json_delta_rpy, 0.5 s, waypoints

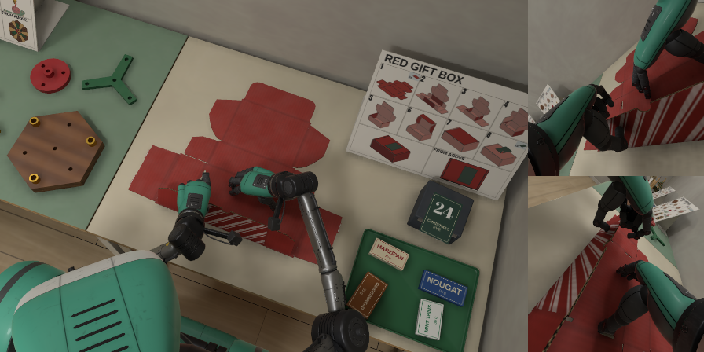R 522 -61 14, 4 3 -100, 6 100 3, 96, tips 15 -14 122, 21 106 124, 4 107 125, -13 107 122, -28 104 102. L 465 54 54, 26 18 -95, -93 -22 -30, 27, tips 16 -18 107, 17 -75 108, 6 -43 74, -10 -40 66, -22 -39 60. Base. Camera 91 -219 1226, 38 12 -92, 34 -94 2

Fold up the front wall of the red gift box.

{"right": {"position": {"x": -3.3, "y": -1.4, "z": -20.1}, "rotation": {"roll": -0.4, "pitch": 1.4, "yaw": 0.8}, "grip": 0.94, "thumb": {"thumb_x": 2.1, "thumb_y": 5.9, "thumb_z": 1.3}, "index": {"index_x": 0.0, "index_y": -0.1, "index_z": 0.0}, "middle": {"middle_x": 4.0, "middle_y": -9.5, "middle_z": 2.1}, "ring": {"ring_x": 0.0, "ring_y": -0.2, "ring_z": 0.1}, "little": {"little_x": 0.0, "little_y": -0.1, "little_z": 0.1}}, "left": {"position": {"x": 26.5, "y": 11.8, "z": -19.6}, "rotation": {"roll": -1.3, "pitch": 6.7, "yaw": 3.6}, "grip": 0.25, "thumb": {"thumb_x": -1.1, "thumb_y": -2.5, "thumb_z": -1.0}, "index": {"index_x": 0.1, "index_y": 0.2, "index_z": -0.7}, "middle": {"middle_x": 0.0, "middle_y": 0.0, "middle_z": 0.1}, "ring": {"ring_x": -0.1, "ring_y": -0.1, "ring_z": -0.7}, "little": {"little_x": 0.3, "little_y": 0.0, "little_z": 0.1}}, "base": {"forward": 0.1, "left": 0.0, "turn_left": 0.0}}
